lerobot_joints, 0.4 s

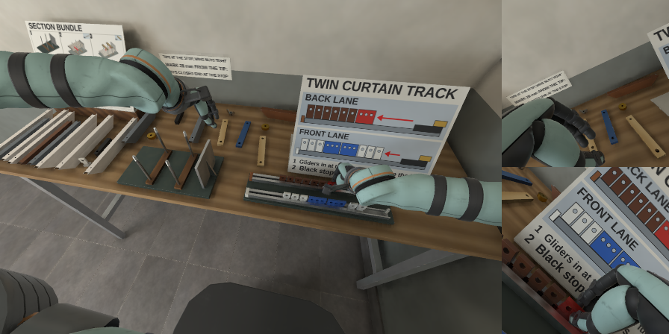R joints 70 59 -83 118 50 -79 117, 495 -157 47, 10 4 -99, 100 -3 10, 0, tips 13 32 104, 18 45 105, 4 46 105. L joints 94 82 -82 128 79 -68 118, 492 191 237, 12 -33 -94, -97 -23 -5, 16, tips 13 -25 104, 17 -53 105, 3 -53 105. Torso joints 267. Base. Head 12 46. Camera 124 16 548, 61 14 -78, 20 -98 -2
{"right_j1.pos": 70.0, "right_j2.pos": 58.8, "right_j3.pos": -83.4, "right_j4.pos": 117.8, "right_j5.pos": 49.8, "right_j6.pos": -79.5, "right_j7.pos": 117.5, "right_grip.pos": 1, "right_thumb_x.pos": 13.4, "right_thumb_y.pos": 32.3, "right_thumb_z.pos": 104.1, "right_index_x.pos": 17.9, "right_index_y.pos": 44.9, "right_index_z.pos": 105.4, "right_middle_x.pos": 3.9, "right_middle_y.pos": 45.7, "right_middle_z.pos": 104.7, "left_j1.pos": 94.4, "left_j2.pos": 82.5, "left_j3.pos": -82.2, "left_j4.pos": 127.9, "left_j5.pos": 78.5, "left_j6.pos": -68.5, "left_j7.pos": 118.2, "left_grip.pos": 19, "left_thumb_x.pos": 12.9, "left_thumb_y.pos": -25.0, "left_thumb_z.pos": 104.5, "left_index_x.pos": 17.5, "left_index_y.pos": -53.4, "left_index_z.pos": 105.2, "left_middle_x.pos": 3.0, "left_middle_y.pos": -53.2, "left_middle_z.pos": 105.2, "t1.pos": 266.7, "forward.pos": 0.0, "left.pos": 0.0, "turn_left.pos": 0.0, "pan.pos": 11.5, "tilt.pos": 45.9}

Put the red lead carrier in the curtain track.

{"right_j1.pos": 70.3, "right_j2.pos": 57.0, "right_j3.pos": -83.1, "right_j4.pos": 117.3, "right_j5.pos": 50.4, "right_j6.pos": -81.1, "right_j7.pos": 118.4, "right_grip.pos": 0, "right_thumb_x.pos": 14.8, "right_thumb_y.pos": 38.3, "right_thumb_z.pos": 102.2, "right_index_x.pos": 17.4, "right_index_y.pos": 40.3, "right_index_z.pos": 103.7, "right_middle_x.pos": 4.0, "right_middle_y.pos": 43.0, "right_middle_z.pos": 103.4, "left_j1.pos": 94.4, "left_j2.pos": 82.5, "left_j3.pos": -82.2, "left_j4.pos": 127.9, "left_j5.pos": 78.5, "left_j6.pos": -68.5, "left_j7.pos": 118.2, "left_grip.pos": 19, "left_thumb_x.pos": 12.1, "left_thumb_y.pos": -24.2, "left_thumb_z.pos": 104.5, "left_index_x.pos": 17.5, "left_index_y.pos": -53.8, "left_index_z.pos": 105.0, "left_middle_x.pos": 3.0, "left_middle_y.pos": -53.3, "left_middle_z.pos": 105.2, "t1.pos": 266.7, "forward.pos": 0.0, "left.pos": -0.2, "turn_left.pos": 0.0, "pan.pos": 11.7, "tilt.pos": 45.8}
